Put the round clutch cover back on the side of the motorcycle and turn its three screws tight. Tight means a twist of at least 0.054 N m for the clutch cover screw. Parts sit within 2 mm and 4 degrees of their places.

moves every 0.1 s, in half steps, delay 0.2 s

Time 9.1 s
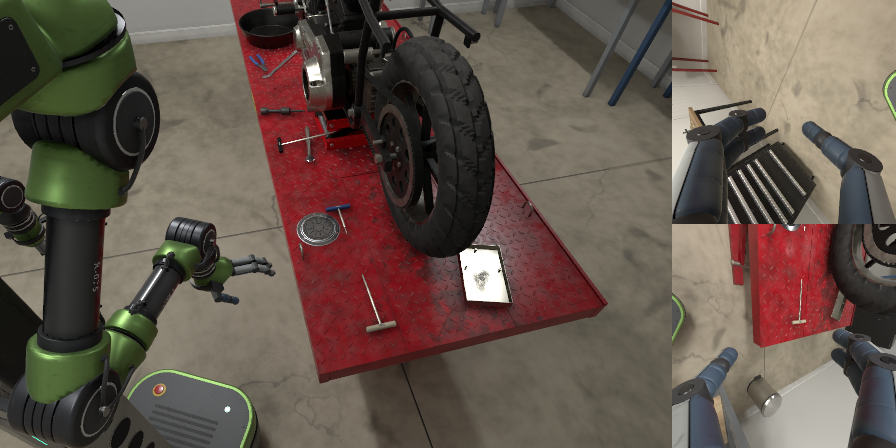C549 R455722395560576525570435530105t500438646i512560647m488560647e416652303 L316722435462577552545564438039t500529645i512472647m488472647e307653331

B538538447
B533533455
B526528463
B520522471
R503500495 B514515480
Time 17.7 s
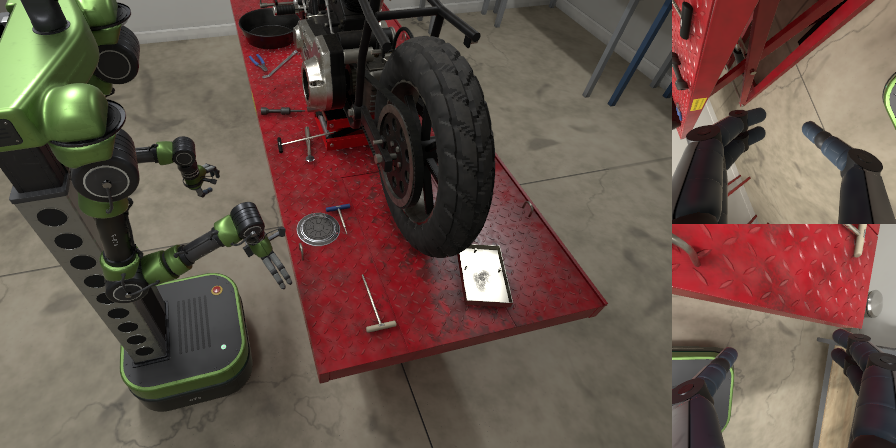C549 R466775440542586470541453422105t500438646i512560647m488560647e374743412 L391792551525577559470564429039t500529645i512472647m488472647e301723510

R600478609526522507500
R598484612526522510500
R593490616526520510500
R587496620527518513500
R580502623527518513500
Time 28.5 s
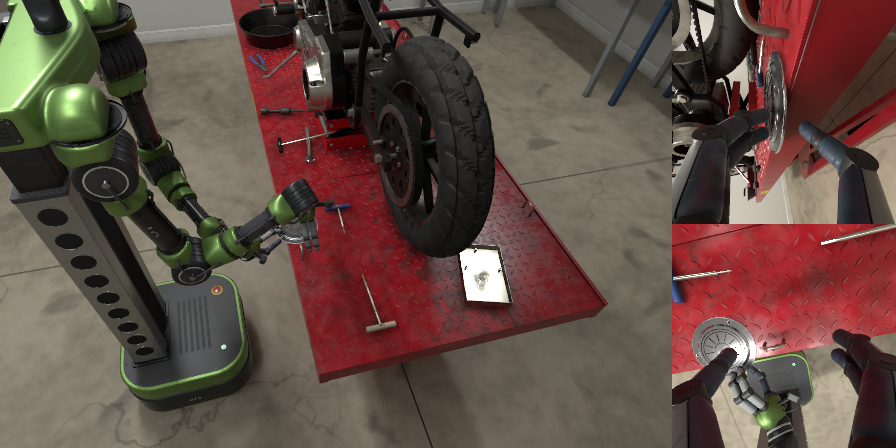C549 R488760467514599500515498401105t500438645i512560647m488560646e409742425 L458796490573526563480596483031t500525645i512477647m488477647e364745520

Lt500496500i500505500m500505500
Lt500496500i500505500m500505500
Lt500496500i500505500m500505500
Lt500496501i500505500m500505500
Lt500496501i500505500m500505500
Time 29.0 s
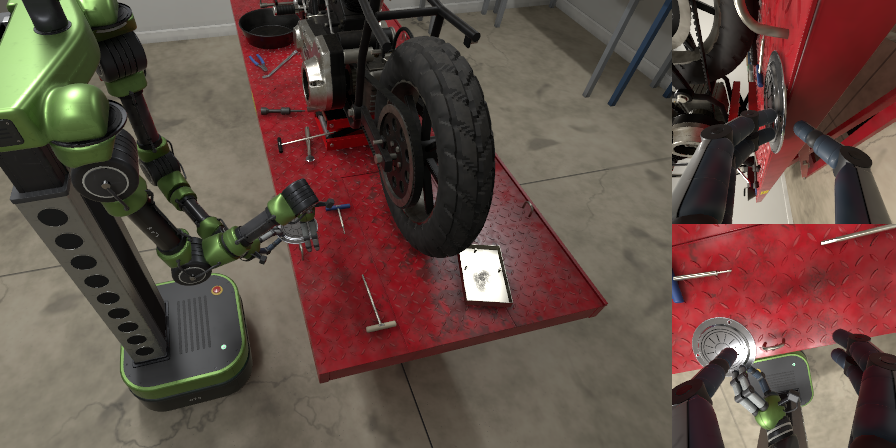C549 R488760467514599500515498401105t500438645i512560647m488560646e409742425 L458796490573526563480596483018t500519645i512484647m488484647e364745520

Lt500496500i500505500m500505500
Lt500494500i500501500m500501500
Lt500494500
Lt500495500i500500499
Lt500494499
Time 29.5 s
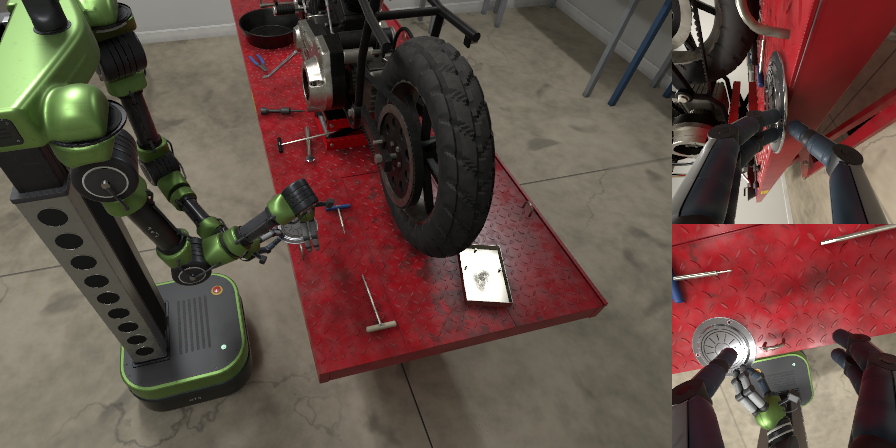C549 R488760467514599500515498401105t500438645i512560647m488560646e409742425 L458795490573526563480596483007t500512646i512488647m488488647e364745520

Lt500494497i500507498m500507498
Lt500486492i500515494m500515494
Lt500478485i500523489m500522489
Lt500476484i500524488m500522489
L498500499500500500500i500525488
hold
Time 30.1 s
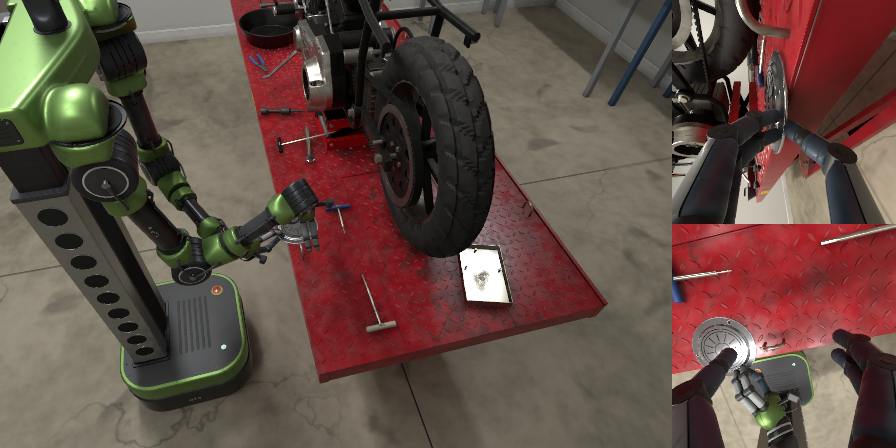C549 R488760467514599500515498401105t500438645i512560647m488560646e409742425 L459795490573526563480597483000t500506644i512488647m488490646e364745520

hold
L495474497492500509500
L492450493486500517500
L485428487479500525500
L478422481475500528500
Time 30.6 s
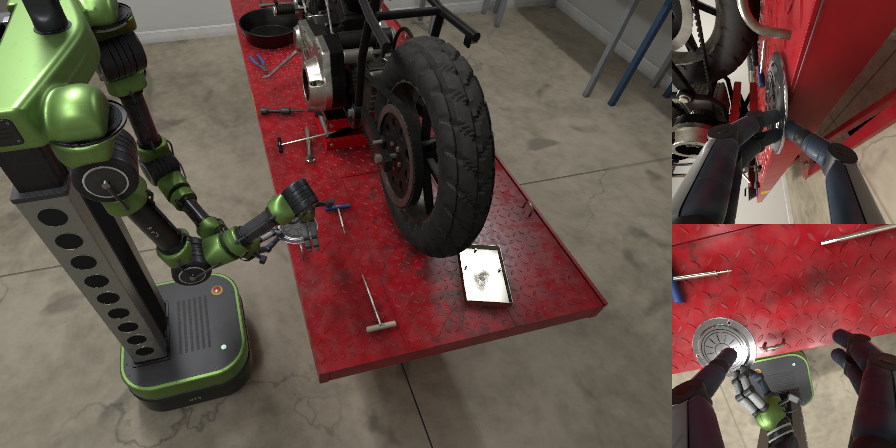C549 R488760467513599500515498401105t500438645i512560647m488560646e409742425 L458793490573529562478596482000t500506644i512489647m488491646e363745520

L475420479475500528500
L473420478475500528500i500521489
L472420480477500528500
L472424480478500527500
L478442486484500521500
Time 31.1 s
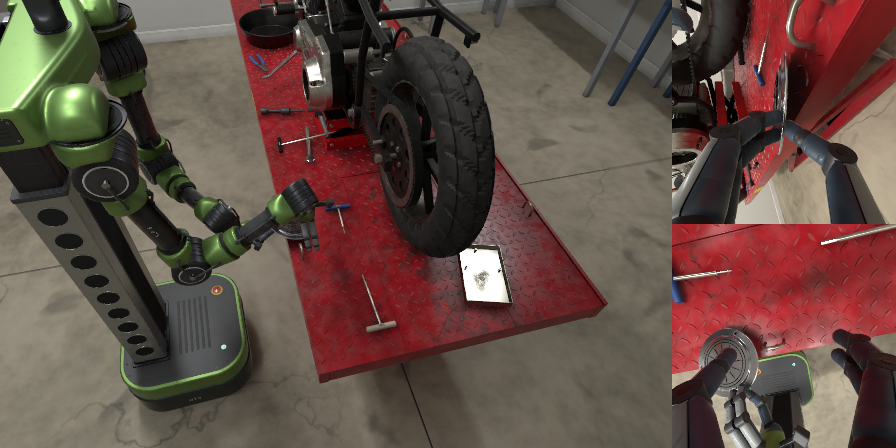C549 R488760467514599500515498401105t500438645i512560647m488560646e409742425 L454780486567549556463587468000t500505643i512491646m488491646e363745521

hold
L493484496t500478487m500521489
hold
hold
hold
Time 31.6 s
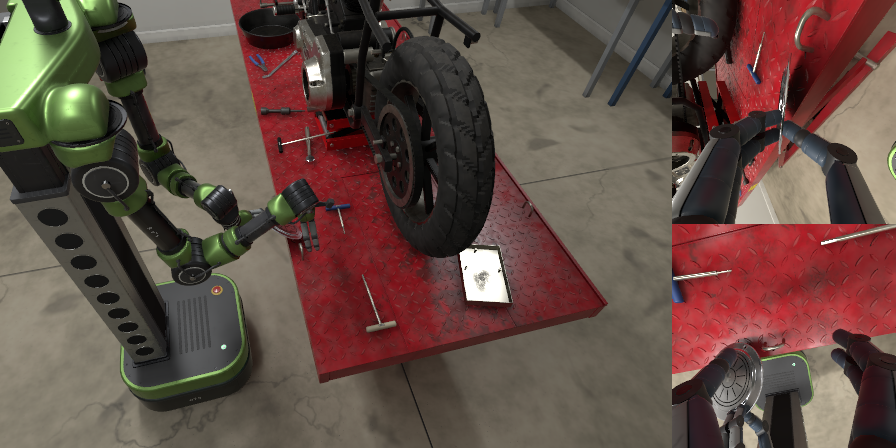C549 R488760467514599500515498401105t500438645i512560647m488560646e409742425 L451772484561560551454580461000t500505643i512491646m488491646e364745520

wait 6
R499494502 L497494501
R499484502e502486501 L497484501t500479488i500521489m500522489e500486500
R499470502e502472501 L497470501e500472500
R497456501e500456500 L498456499e500456500
R497442501e502446501 L498442499e501446498
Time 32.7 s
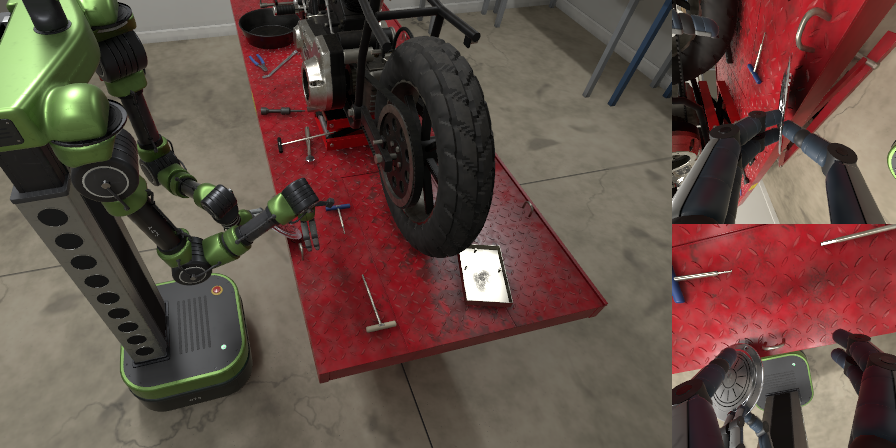C549 R488759467513599500515498401105t500438645i512560647m488560646e409742425 L451771484561560552454580461000t500505643i512491646m488491646e365744520

R497430501e504440500 L498430499e504442497
R498428499e506438501 L497426501t500480489m500523488e504440497
R498430499e504440500 L497430501e501440498
R498436499e502440501 L497434501t500482490i500522488m500525486e501440498
R497438501e502440501 L497436501e501440498
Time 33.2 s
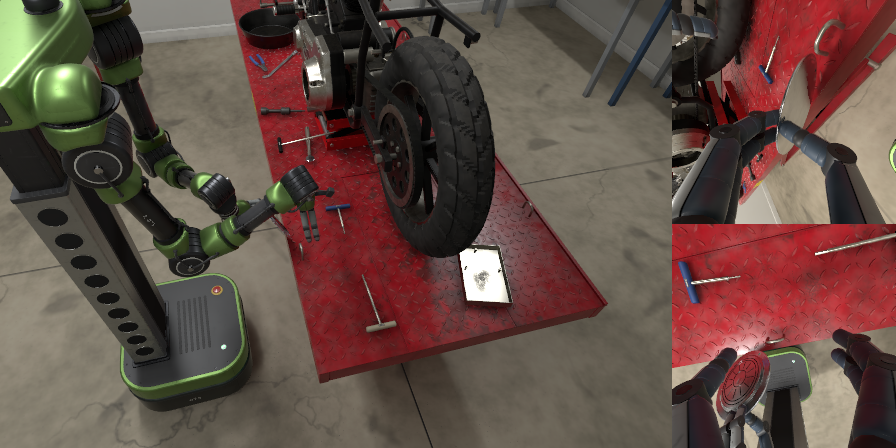C549 R488748467514599500515498401105t500438645i512560647m488560646e410733425 L451760484561561551454580461000t500504642i512491646m488490647e365735519

R497440501e500440500 L498440499e500440500
R497440501e500440500 L498440499e500440500
R497440501e502440501 L498438499501500498500e500440500
R499442502e500440500 L497440501e500440500
R499440502e500440500 L497438501e500440500
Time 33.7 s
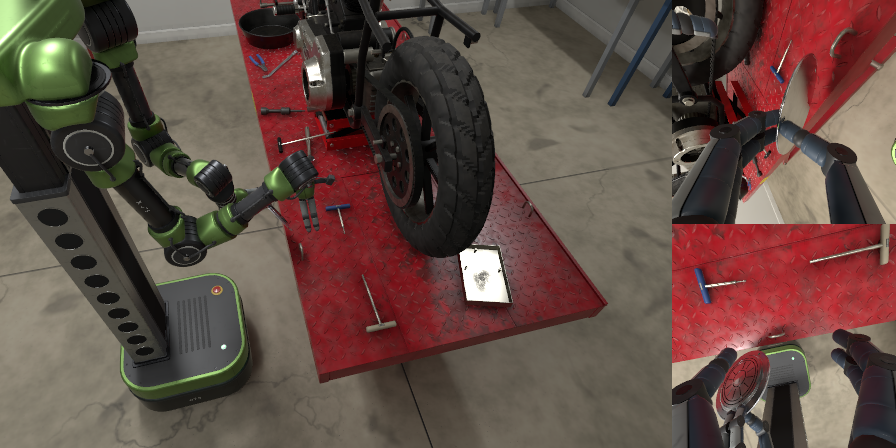C549 R488735467514599500515498401105t500438645i512560647m488560646e410719425 L451747484561561552454580461000t500504642i512491646m488490647e365721519

R497440501e500440500 L497440501e500440500
R498436499e502440501 L497438501e501440498
R498438499e500440500 L497438501e500440500
R498438499e502440501 L497436501e501440498
R497440501e500440500 L497440501t500483491m500525485e500440500
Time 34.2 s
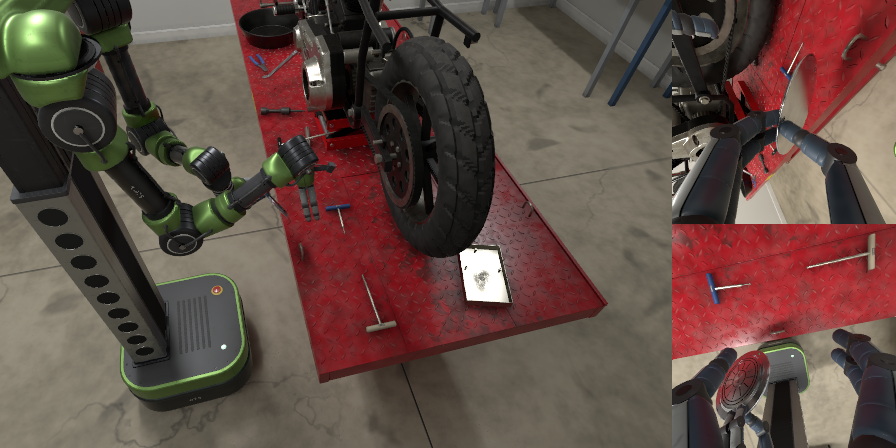C549 R488725467514599500515498401105t500438645i512560647m488560646e410710425 L451737484561560552454580461000t500504642i512491646m488490647e365712519

R497440501e500440500 L497438501e501440498
R497442501e500440500 L498442499e500440500
R497450501e497440498 L498448499e499440502
R497462501e497450498 L498460499e499450502
R497476501
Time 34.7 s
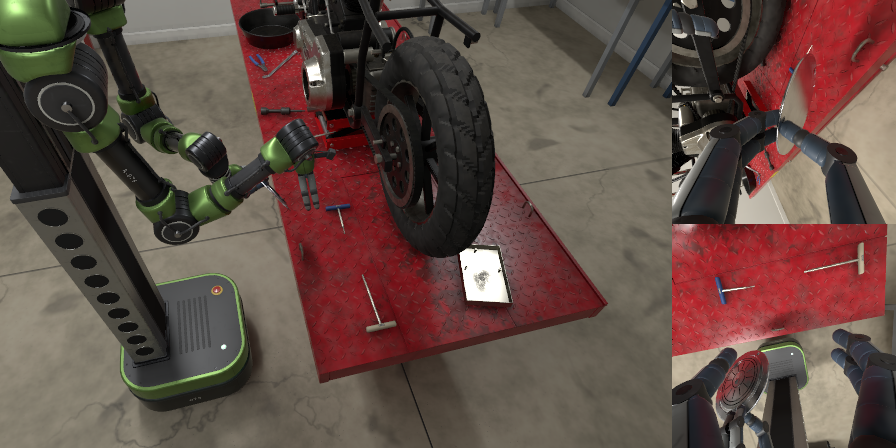C549 R488714467514599500515498401105t500438645i512560647m488560646e410699425 L451726484561560552454580461000t500504642i512491646m488490647e365701519

hold
Lt500483492i500523487m500526485
L497496501
hold
hold
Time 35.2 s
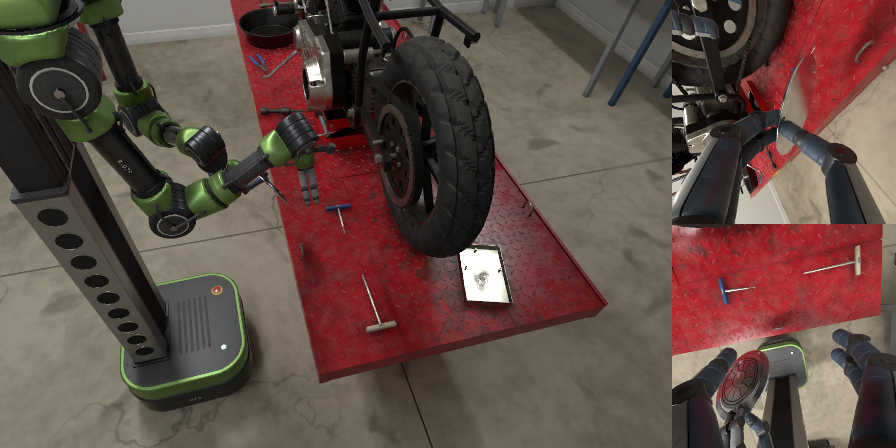C549 R488710467514599500515498401105t500438645i512560647m488560646e409693425 L451722484561560552454580461000t500504643i512491646m488490647e365695520

Rt500508500i500493500m500492500 L513510505498516503500
Rt500513500i500488500m500487500 L530522508496530507500
Rt500513500i500488500m500487500 L543534513495544509500
Rt500513500i500488500m500487500 L546538512492550509500
Rt500513500i500488500m500487500 L545538514492552507500
Rt500512500i500488500m500488500 L542536512490554506500
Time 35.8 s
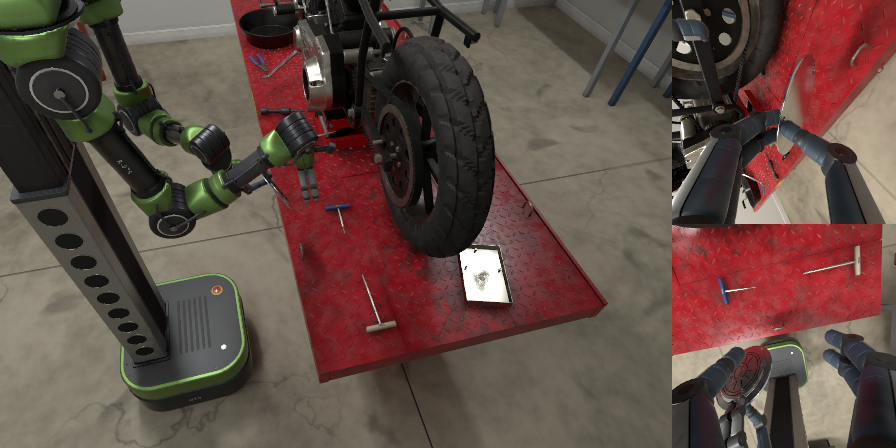C549 R488710467514599500515498401081t500451645i512549647m488548646e409692425 L456726485565563541446577467000t500504643i512491646m488490647e363695521

Rt500512500i500488500m500488500 L535532511491554504500
Rt500510500i500488500m500490500 L531528506490554501500
Rt500507499i500495499m500495499 L525520500494554499500t500484492m500526484
Rt500502500i500498500m500498500 L520514493495554497500
Rt500505499i500496499m500496499 L512508484499556497500
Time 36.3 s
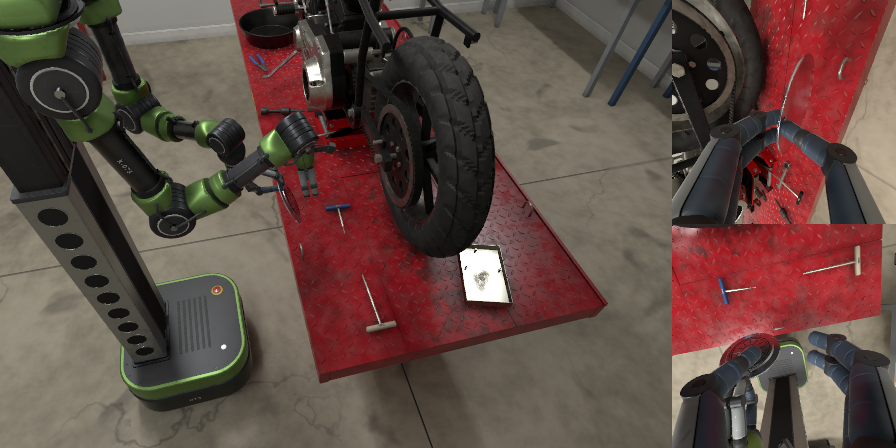C549 R488710467514599500515498401048t500467645i512533647m488532646e409692425 L463732486572568516434573482000t500504643i512491646m488490647e361695524

Rt500515496i500488498m500489498 L504504477502556497500
Rt500502500i500498500m500499500 L496500470503554495500
Rt500496501i500501501m500502501 L492498466505554496500
L488496464506554494500
Rt500496501 L486496464507554495500
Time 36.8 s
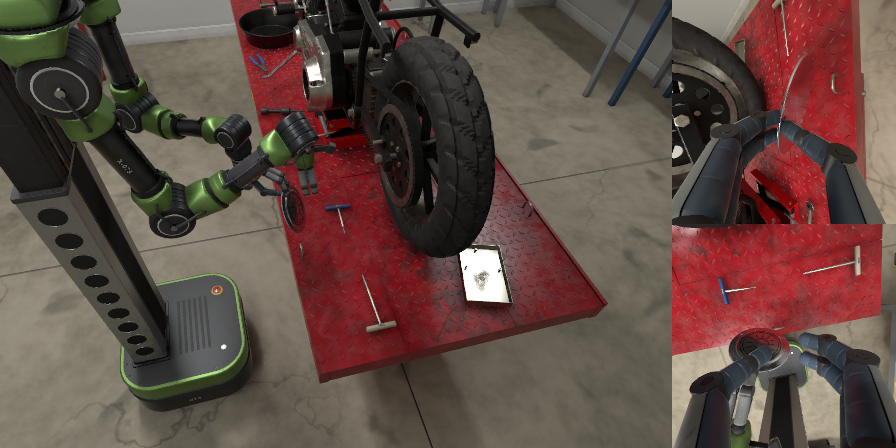C549 R488710467514599500515498401028t500479643i512524645m488524645e409692425 L466735483573567488433574506000t500505643i512491646m488490647e360695525

L483496465507554495500
L481498464506554497500
L478498465506554497500
L475498467506554497500
L473498471507554495500t500485493i500523486m500526484
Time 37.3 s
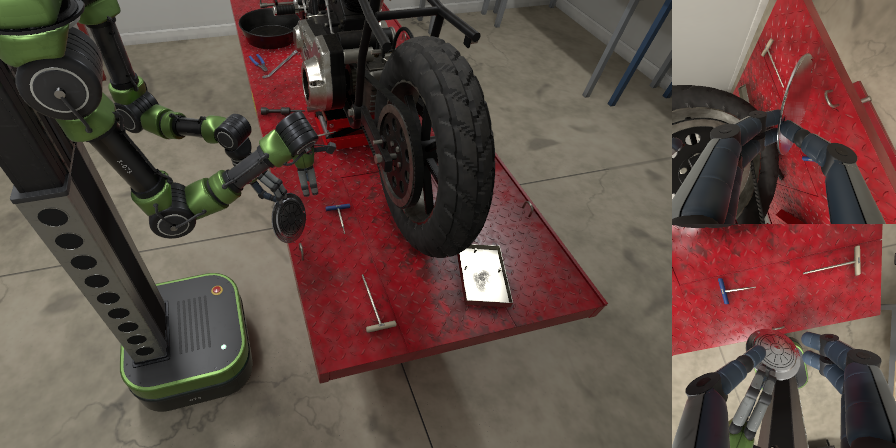C549 R488710467514599500515498401039t500471645i512527647m488528646e409692425 L464735475567566466442575532000t500505643i512491646m488490647e359695525

L470500472507554495500
L469500473506554497500
R497500501501498498500 L466500474506554497500
R500506509510488494500 L464500478506554497500
R502514517518476487500 L462500481506554497500
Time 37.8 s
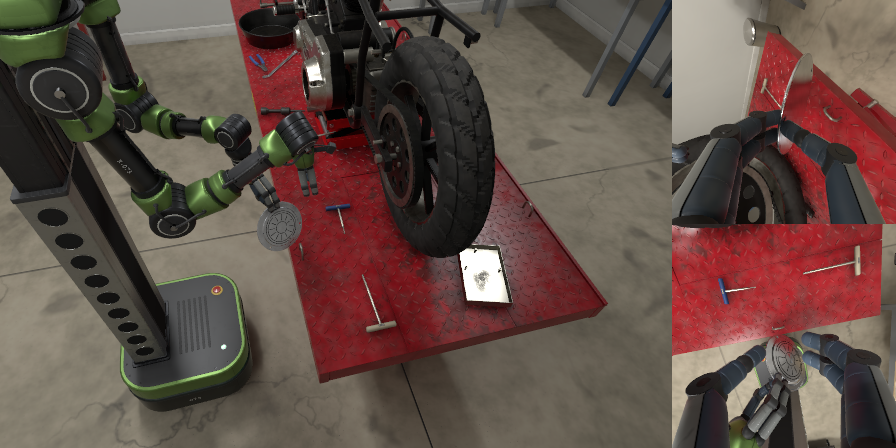C549 R488710467514599500515498401039t500471645i512527647m488528646e409693425 L458735468551567446461574555000t500505643i512492646m488491647e359695525

R502520524526468482500 L461502483507556495500
R502520529531464478500 L459502486507556495500
R500518532534464476500 L460502489507554495500
R499514534537466475500 L458502493506554497500
R497510537540470474500 L459502495506554497500
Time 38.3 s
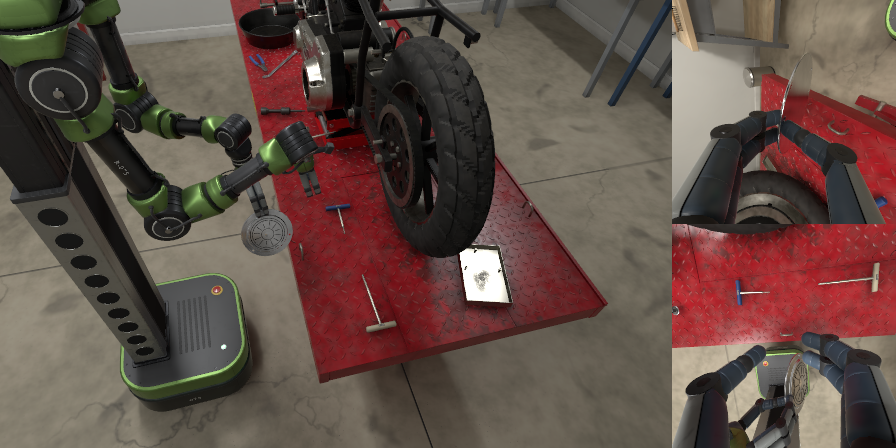C549 R489712470520597513529507404039t500471645i512527647m488528646e406693423 L452735465533569435482572568000t500505643i512492646m488491646e359695525

R496506539541472472500 L460502498506554497500
R494504540542476471500 L461502501506554497500
R491500541542478471500 L460500503506554497500
R488496542543482469500 L458500506506554497500
R488492542544486470500 L458500509506554497500t500485493m500527483
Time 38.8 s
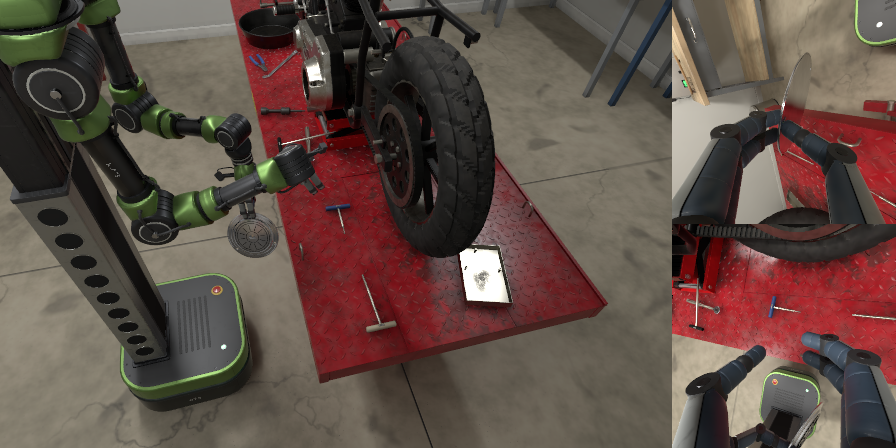C549 R489714478530586542550523417039t500471645i512527647m488528646e400694421 L444736463510572431509568572000t500505643i512492646m488491646e359695525

R489488540545492468500 L461502513507554495500
R490486538546496466500 L464504514507554495500
R491484532545502465500 L467504518507554495500
R494484527543508464500 L469502522507554495500
R495486520542514466500 L481498530509552491500
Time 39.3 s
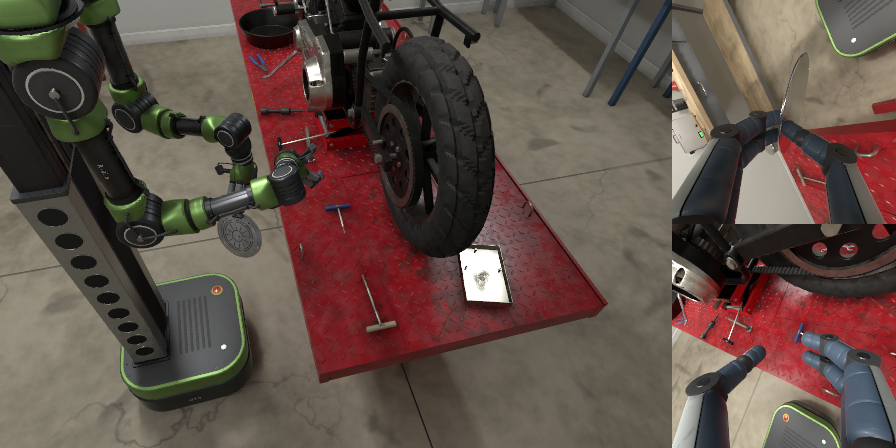C549 R487712487541560569564535431039t500471645i512527647m488528646e391695419 L436737465485575436539564566000t500505643i512492646m488491646e359695525

R497490514539520467500 L495494541512550486500
R498496503536526468500 L518488558518544480500
R501502494532532467500 L540480575522538473500
R501514482527538469500 L563468592526528466500
R501524473518544471500 L578458606530520462500
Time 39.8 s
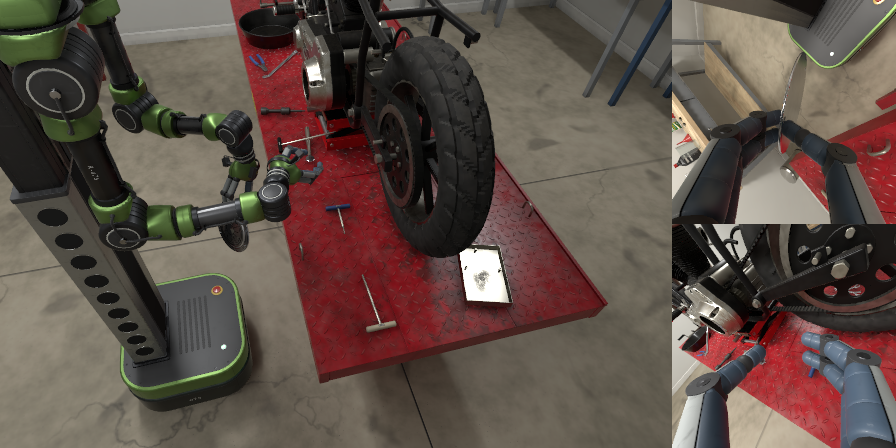C549 R487710491557532576565538435039t500471645i512527647m488528646e383695417 L433737471472581448561557555000t500505643i512492646m488491646e360695525

R499536465512548475500 L584450611531512460500
R496546459504550477500 L582444615533506461500
R490558453496552482500 L579440617535502462500
R484568447488552484500 L575436620537500463500
R474580444481552489500 L567432622539498467500
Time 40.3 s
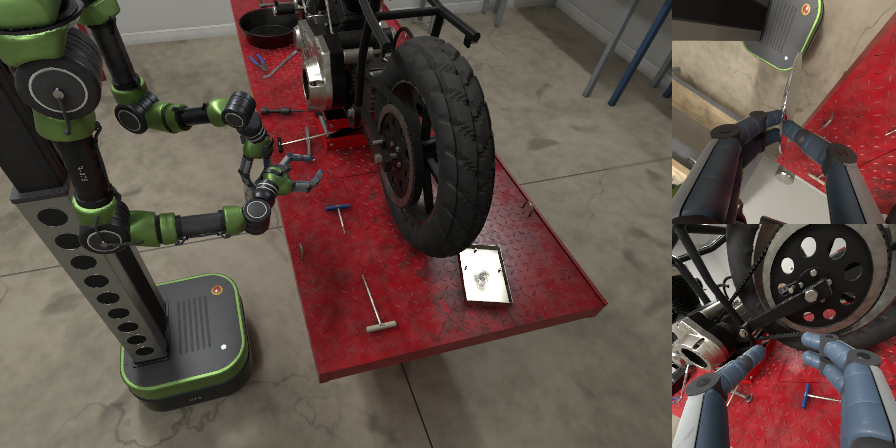C549 R489714486580511560553536423039t500471645i512527647m488528646e374694413 L447731491486593467579530554000t500506644i512492645m488491646e361695524

R469584444477548492500 L559428625538496469500
R473566458480534495500 L550422629539494471500t500483492
L541420628541492472500
L533416626541490475500
L524418617540490477500
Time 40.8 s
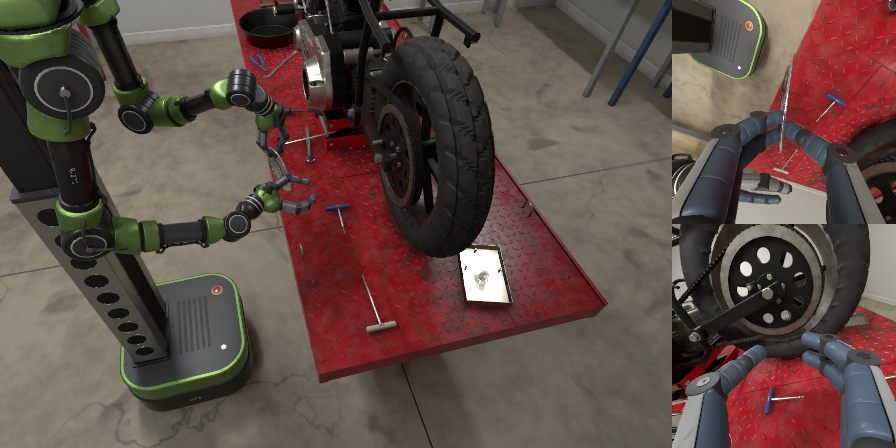C549 R485728475595508529526524406039t500471645i512527647m488528646e366691407 L462717517509599493581497558000t500506644i512493645m488492646e364695524

L514436586530492483500
L507460550t500481491i500521488m500524485
L500480521509498496500
L499492506
hold
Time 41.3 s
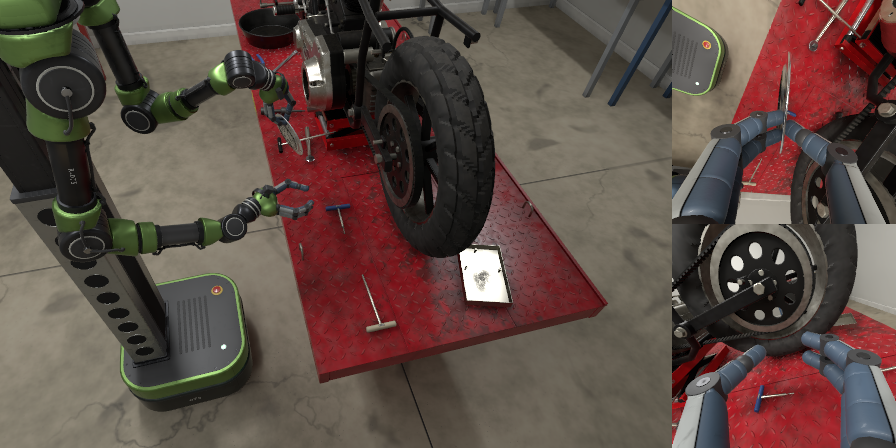C549 R485730474596509527525522406039t500471645i512527647m488528646e366691406 L466705535520597514577476559000t500507645i512493645m488492645e365695524

hold
hold
B500504500
L498496499501500498500t500480489 B500511500
B500521499
B501530499
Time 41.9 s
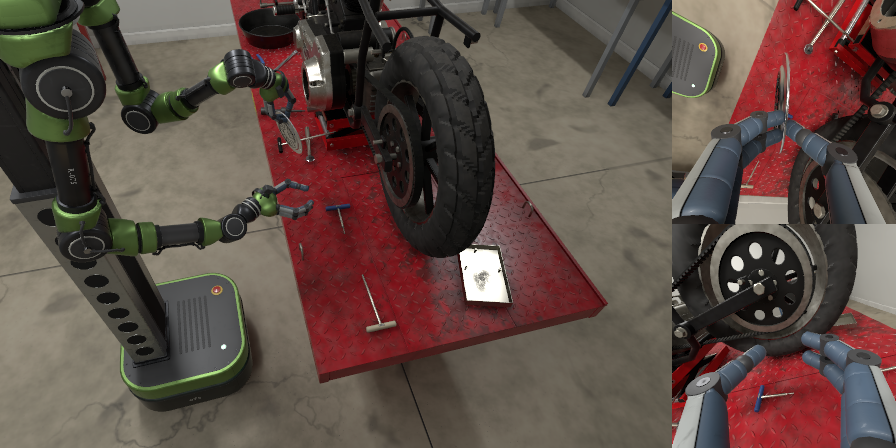C549 R485730474596509527525522406039t500471645i512527647m488528646e366691407 L466705536520597515577475559000t500507645i512493645m488493645e365695525

B501538499
B501545499
B501552499
B501557498
B501562498
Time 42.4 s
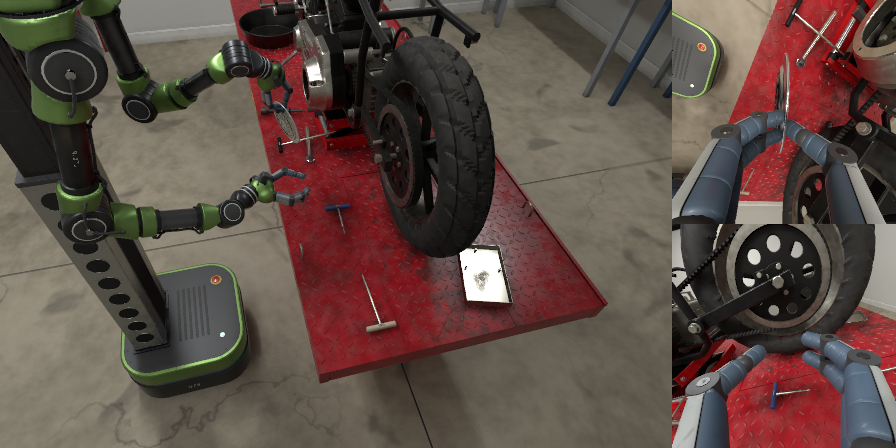C549 R480730492596509527524522405039t500471645i512527647m488528646e361691428 L462705554520597516577474558000t500507645i512493645m488493645e360695545

B501566498
B501570499
B501572498
L496498503 B502573498
B502573498
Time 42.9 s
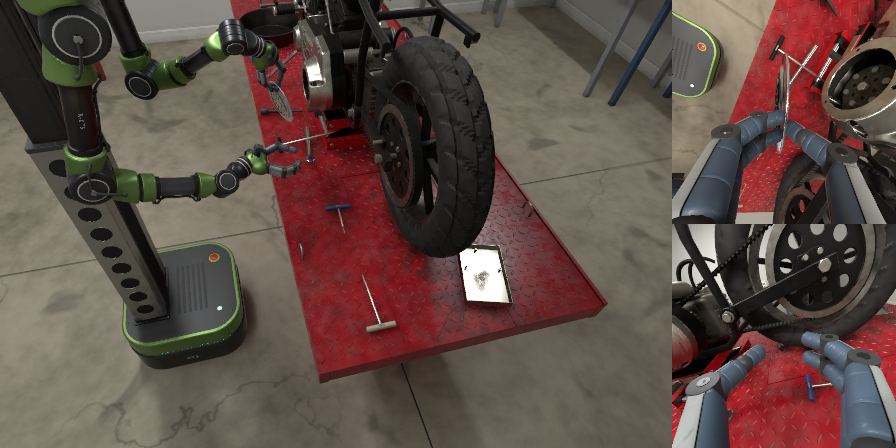C549 R473730520596509526524522405039t500471645i512527647m488528646e354691453 L455704582521597516577474558000t500507645i512493645m488493645e353695571

B502571498
B501569498
B501565498
B501561499
B501555499
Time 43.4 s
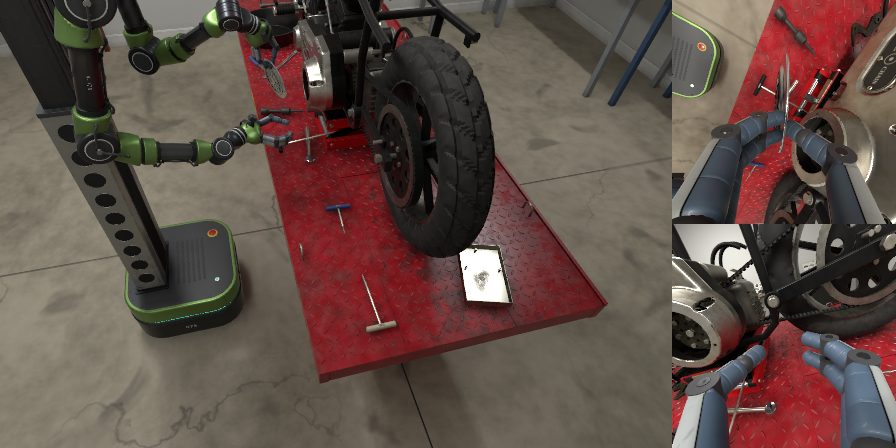C549 R463730559596509525523522405039t500471645i512527647m488528646e343691496 L446705621521597515578474557000t500507645i512493645m488493645e343695613

B501549499
Lt500479489i500520489m500523486 B501542499
B501535499
B500527499
B500518499
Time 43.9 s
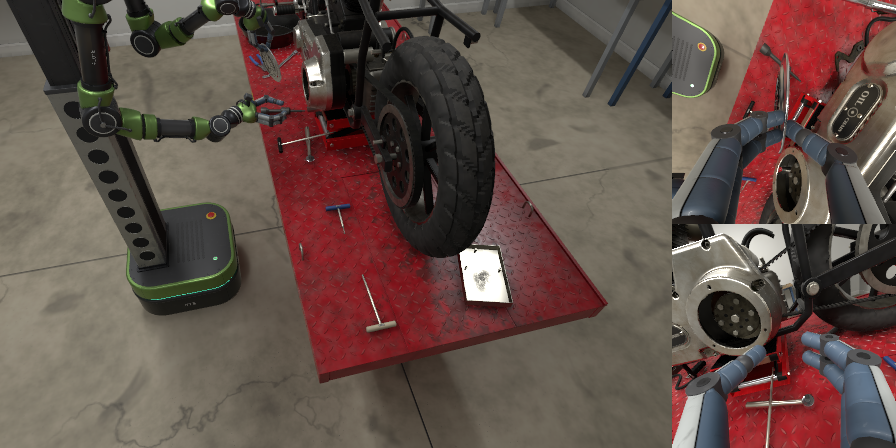C549 R457730582596509525523521405039t500471645i512527647m488528646e338691516 L440705644521597515578474557000t500507645i512493645m488492645e339695634

B500509500
hold
hold
hold
hold
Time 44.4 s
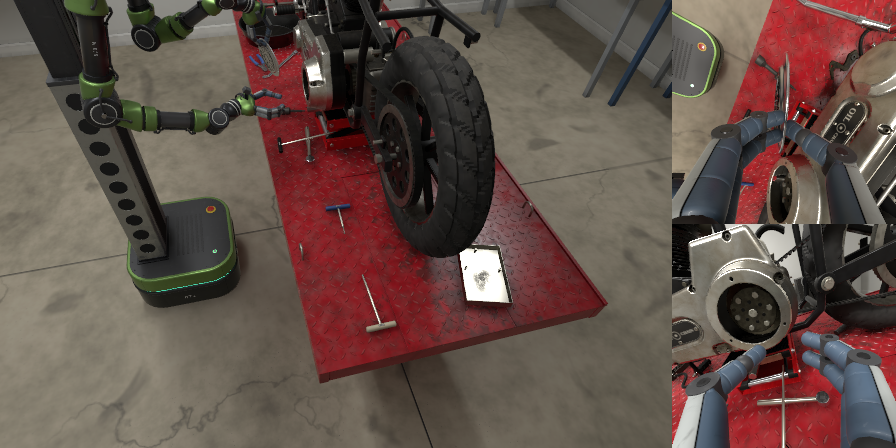C549 R455730589596509525522522405039t500471645i512527647m488528646e336691524 L438705652521597515578474557000t500507645i512493645m488492645e337695642

L496498503
hold
hold
hold
hold
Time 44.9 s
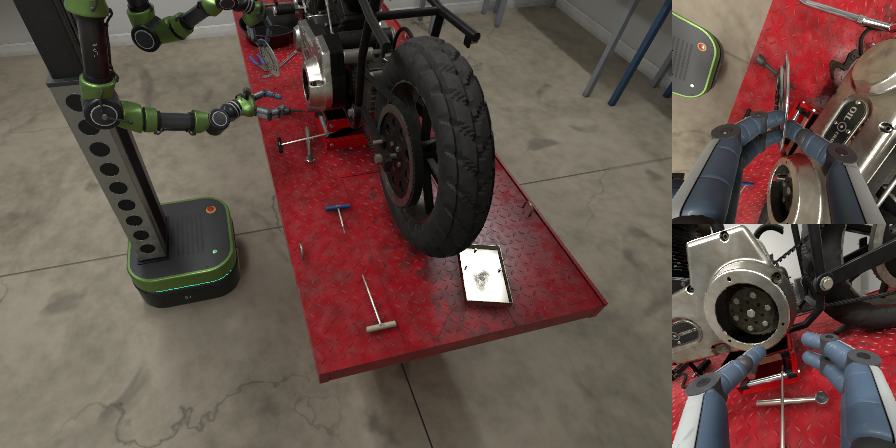C549 R455730589596509525523522405039t500471645i512527647m488528646e336691524 L438705651521597515578474557000t500507645i512493645m488492645e337695642

hold
hold
hold
hold
hold
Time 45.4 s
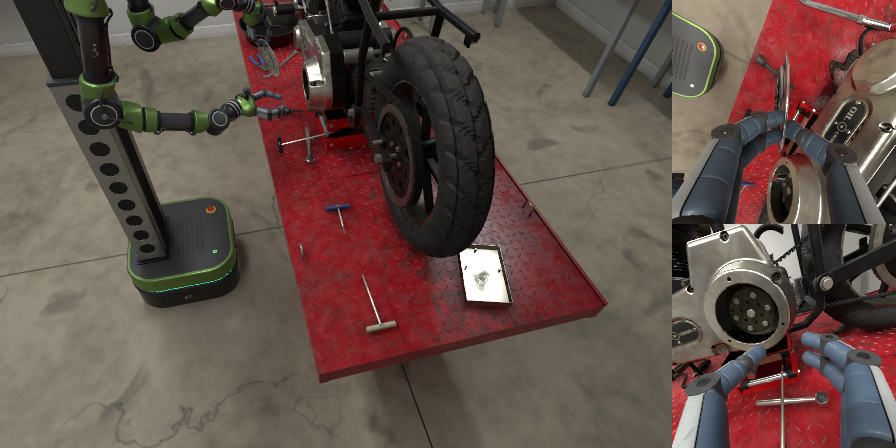C549 R456730589596509525522522405039t500471645i512527647m488528646e336691524 L438705651521597515578474557000t500507645i512493645m488492645e337695642

R499498531 Lt500478488i500519490m500523487
R500500562
R500500590
R500500594
R498500572
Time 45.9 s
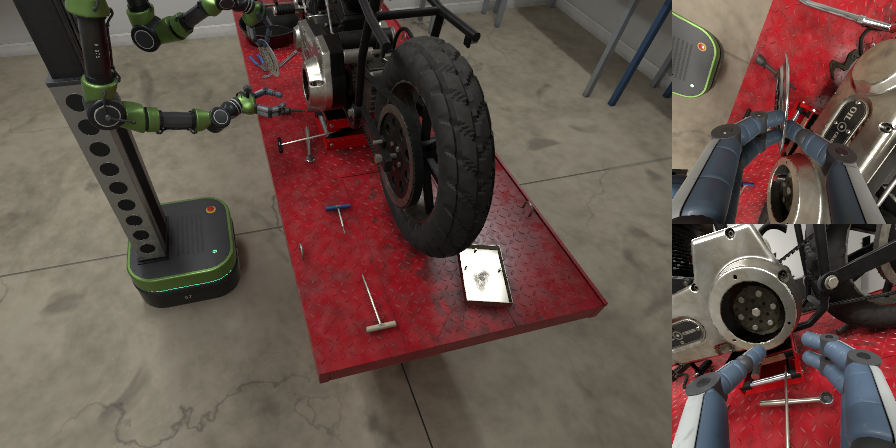C549 R456730596597509525522522405039t500471645i512527647m488528646e340692523 L438705651521597515578474557000t500507645i512493645m488492645e337695642

R496500544
hold
hold
hold
hold
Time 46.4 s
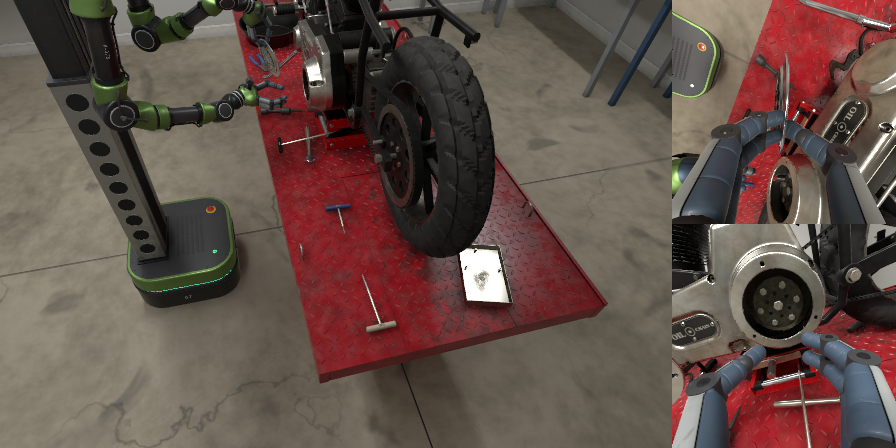C549 R456730605597509525522522405039t500471645i512527647m488528646e345693524 L438705651521597515578474557000t500507645i512493645m488492645e337695642

hold
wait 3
L508496473501506498500
L521496445503512499500
L534498423504518497500
L540500412505520498500
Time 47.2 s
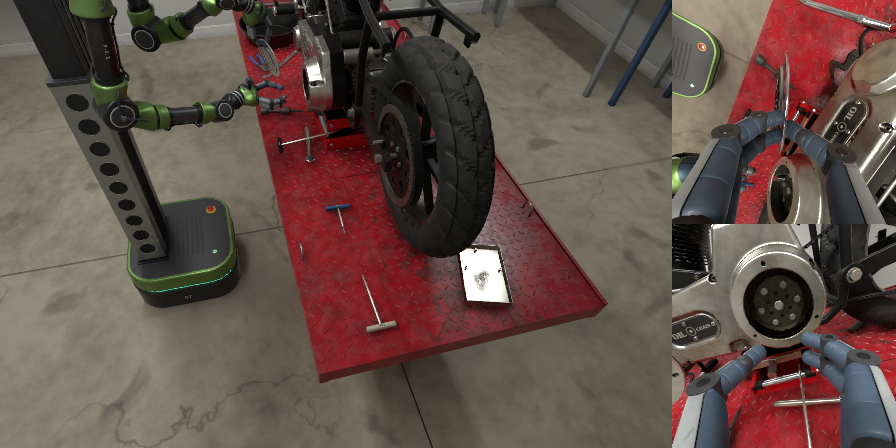C549 R456730605596509525522522405039t500471645i512527647m488528646e345693524 L438705651521597515578474557000t500507645i512493645m488492645e337695642

L542502409505522498500
L542500409505522498500
L539500410504522497500
L537496409504522497500
L538496407504522497500
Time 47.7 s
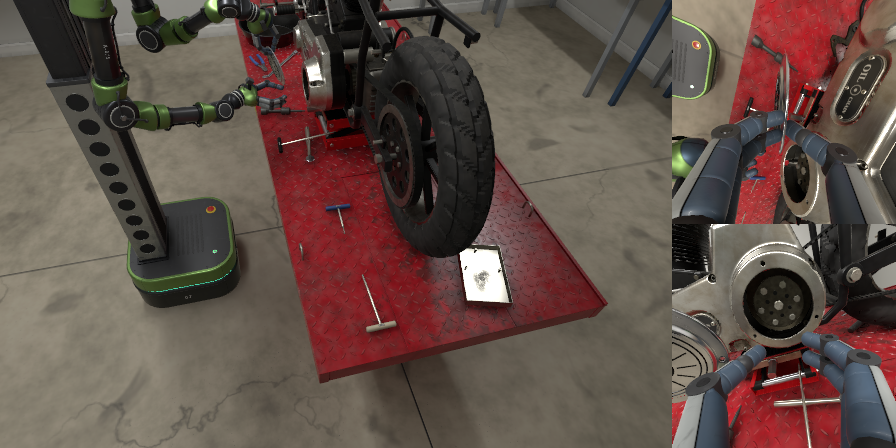C549 R456730605596509525522522405039t500471645i512527647m488528646e345693524 L446705635523596516585472545000t500507645i512493645m488492645e343694639

L539496405504522497500t500478487i500519490m500522488
L541498406504522497500
L542500409503522499500
L548500419503520499500
L552498433503518499500
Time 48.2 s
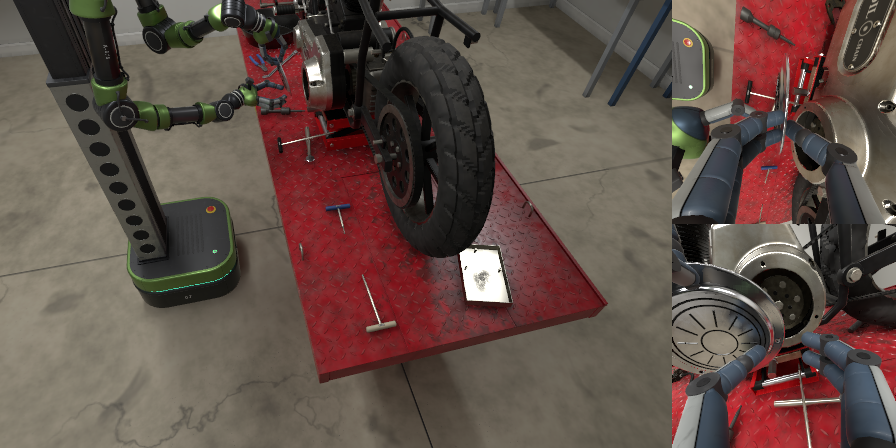C549 R456730605596509525522522405039t500471645i512527647m488528646e345693524 L455705616527595515590470531000t500507644i512493645m488492645e353692633

L541498456
L525498475501508498500
hold
hold
L497496501
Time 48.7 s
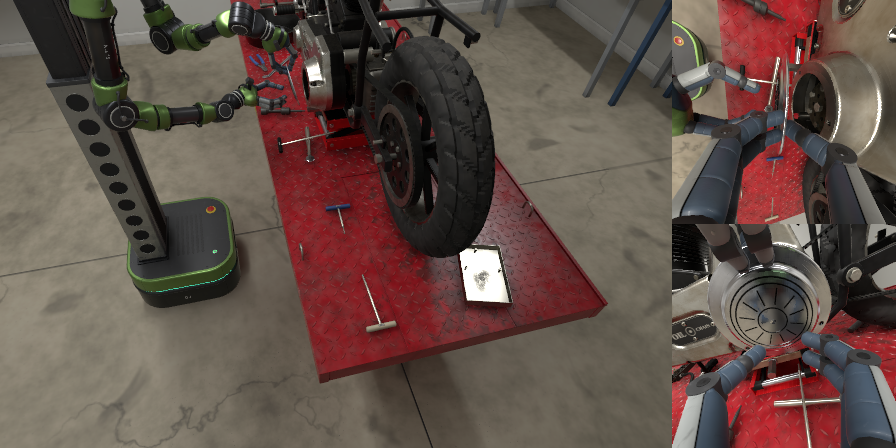C549 R456730605596509525522522405039t500471645i512527647m488528646e345693524 L463705606528595514593469522000t500507644i512493645m488492645e359690629

hold
hold
hold
L497496501
hold
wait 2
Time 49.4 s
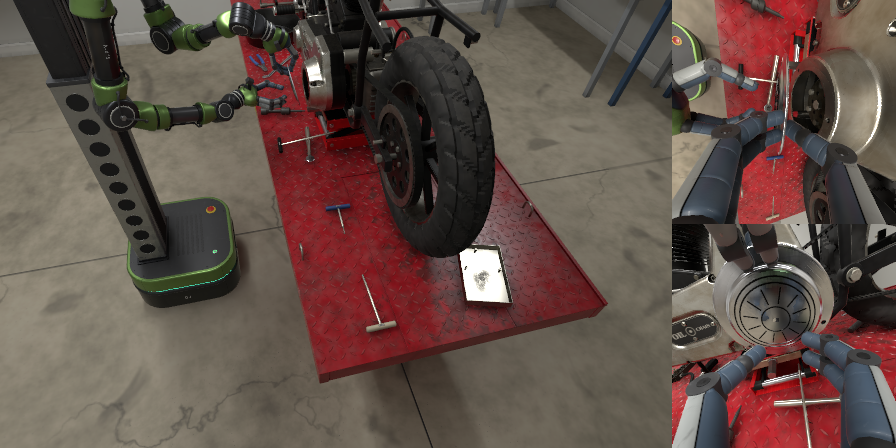C549 R456730605596509525522522405039t500471645i512527647m488528646e345693524 L464706605529595514593469521000t500507644i512493645m488492645e359690629

L509496500503498499500
L521496500504496500500
L531494499506496501500
L535494499508496502500
L536494502509496500500
L536494502509496500500
L526496503
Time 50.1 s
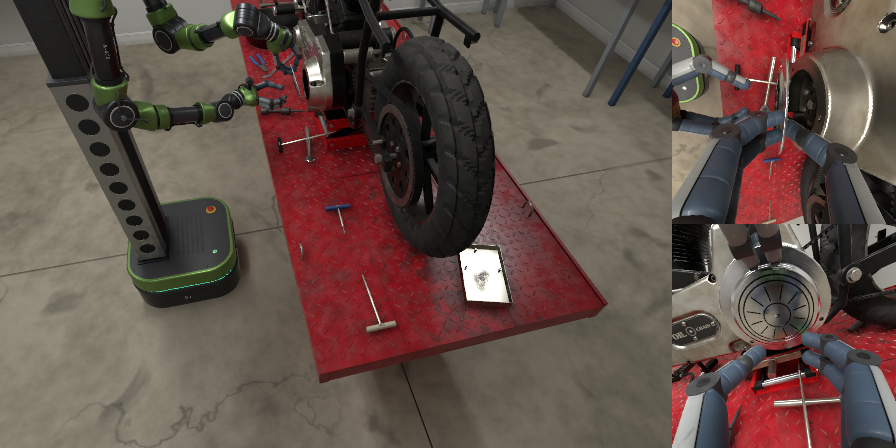C549 R456730605596509525522522405039t500471645i512527647m488528646e345693524 L468705605528595517592469522000t500507644i512493645m488492645e363688627

L515496502504498500500
L503496502
Lt500477486i500518490
hold
hold
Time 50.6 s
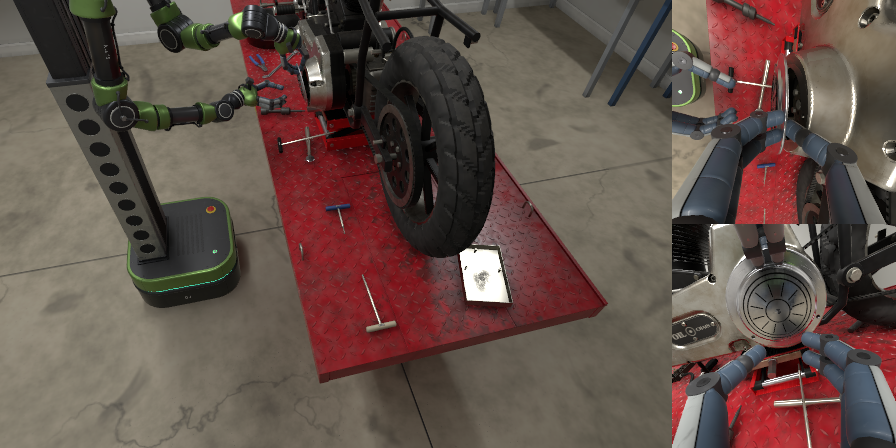C549 R456730605596509525522522405039t500471645i512527647m488528646e345693524 L473705606526594521592469523000t500507645i512493645m488492645e368686625

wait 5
L497500501
L498502499
L500504500503500499500
L500504500
hold
hold
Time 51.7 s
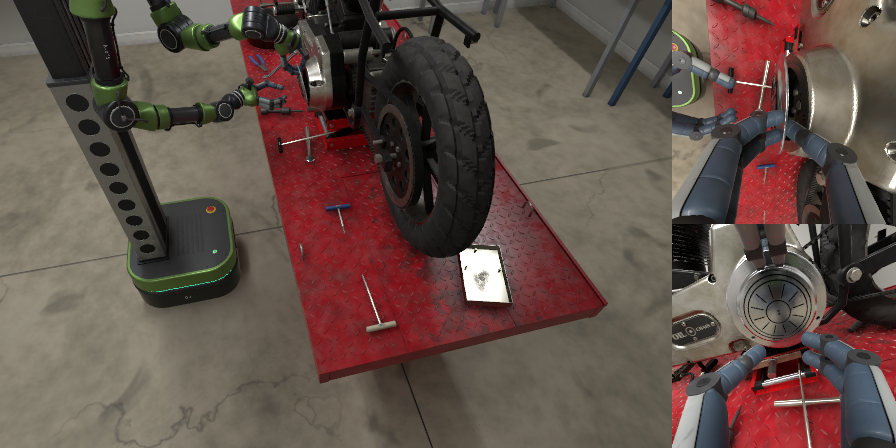C549 R456730605596509525522522405039t500471645i512527647m488528646e345693524 L473706606526594522592469523000t500507645i512493645m488492645e368686625

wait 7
Li500518491m500521489
hold
L497496501
L497494501
hold
hold
hold
hold
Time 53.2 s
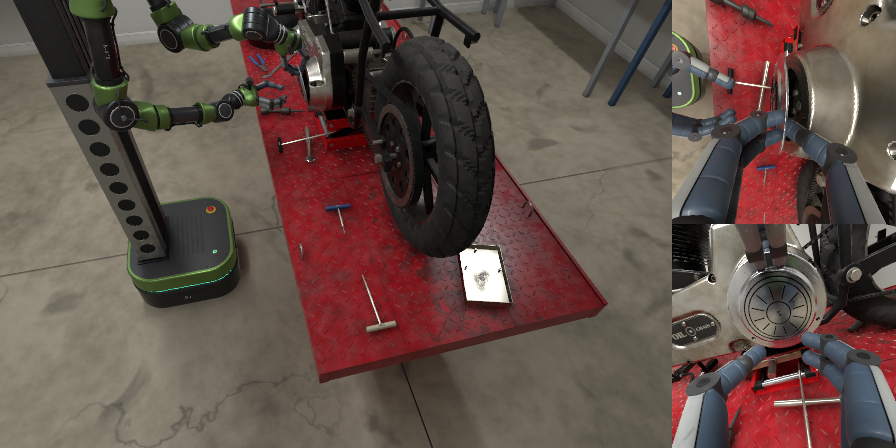C549 R456730605596509525522522405039t500471645i512527647m488528646e345693524 L473706606526594522592469522000t500507645i512493645m488492645e368686625

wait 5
Lt500476485
R507506504
R531528510
R558548519
R583560524
R588552524 L499498502
R568534518
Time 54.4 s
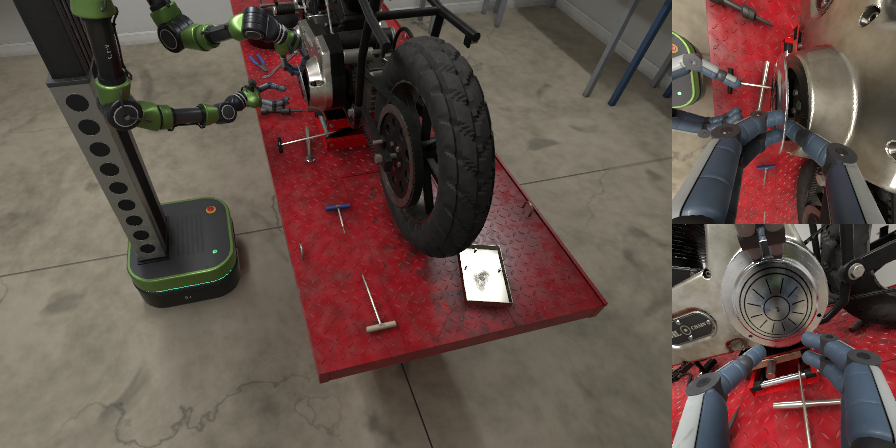C549 R459733606596509525523522405039t500471645i512527647m488528646e348694527 L473706606526594522592469522000t500507644i512493645m488492645e368686625

R543516510
R524504506
R516500504
R516498504
R516500504
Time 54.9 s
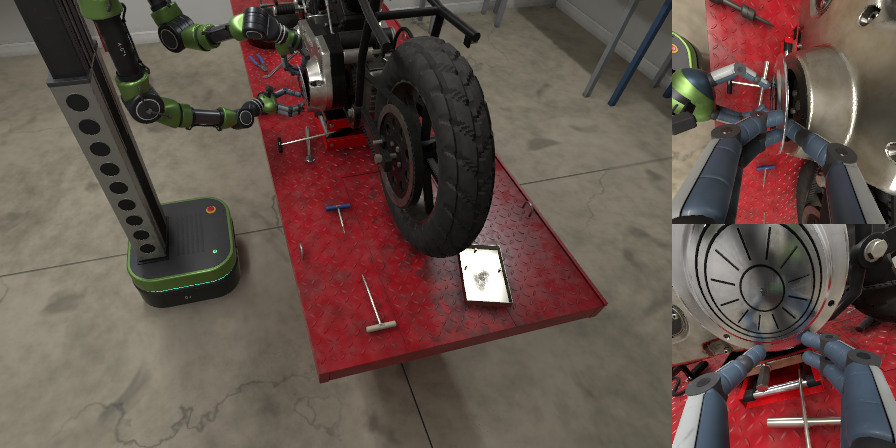C549 R472740609596509525523522405039t500471645i512527647m488528646e360695536 L473706606526594522592469522000t500507644i512493645m488492645e368686625

hold
hold
Rt500500501i500501501
hold
hold
